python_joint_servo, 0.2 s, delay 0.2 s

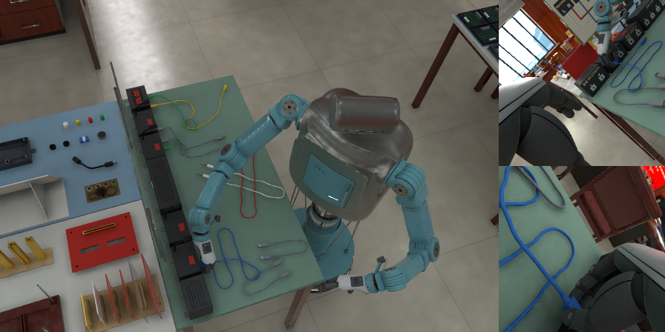R joints 51 24 -43 59 65 -55 -57, 613 -198 39, 21 -12 -97, 44 90 -2, 11, tips 17 34 124, 21 60 125, 5 59 126. L joints 7 36 10 122 73 -77 -32, 421 255 183, 19 -23 -96, -61 73 -30, 96, tips 15 12 123, 21 -106 124, 4 -106 125. Torso joints 348. Base. Camera 1071 305 1795, -44 -32 -84, -63 77 4
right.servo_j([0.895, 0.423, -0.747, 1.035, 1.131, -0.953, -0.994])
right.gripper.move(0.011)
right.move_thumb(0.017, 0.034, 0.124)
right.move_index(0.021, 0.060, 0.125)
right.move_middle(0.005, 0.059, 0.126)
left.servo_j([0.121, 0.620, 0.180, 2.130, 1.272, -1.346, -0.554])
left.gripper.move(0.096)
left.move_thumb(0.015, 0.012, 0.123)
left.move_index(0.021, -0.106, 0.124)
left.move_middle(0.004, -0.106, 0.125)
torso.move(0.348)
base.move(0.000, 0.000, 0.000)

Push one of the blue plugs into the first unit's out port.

right.servo_j([0.867, 0.492, -0.742, 1.205, 1.082, -0.996, -0.854])
right.gripper.move(0.016)
right.move_thumb(0.017, 0.031, 0.123)
right.move_index(0.021, 0.064, 0.125)
right.move_middle(0.005, 0.062, 0.126)
left.servo_j([0.120, 0.620, 0.181, 2.133, 1.271, -1.346, -0.553])
